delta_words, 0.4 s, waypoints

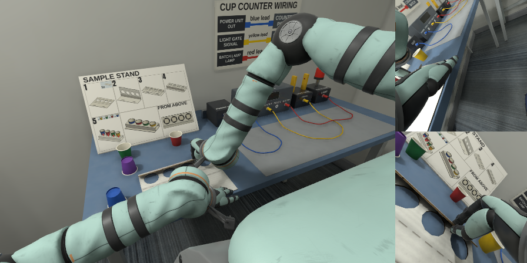R -24 423 536, -15 93 35, -35 -38 86, 1, tips 14 29 104, 18 41 105, 7 44 105. L 39 448 312, 9 99 -8, -41 -4 -91, 25, tips 46 -87 62, 22 -120 81, 3 -129 86. Base. Camera 444, -2 51 86, 100 4 0

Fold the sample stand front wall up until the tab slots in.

R down 5 tipnear 1 tipright 1 close 1t504530485i498480488m497487494 L left 2 down 5 away 1 tipnear 2 ccw 1 tipleft 1 close 15t500500500i500500500m494509508
